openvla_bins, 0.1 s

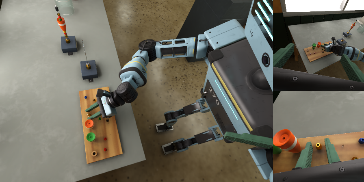R -214 106 648, -84 48 25, -37 -85 38, 30. L 175 142 259, -91 -12 41, 33 -81 49, 110. Base. Camera 680, 15 -46 -87

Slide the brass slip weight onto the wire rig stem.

128 128 128 128 128 128 69 128 128 128 128 128 128 255 128 128 128
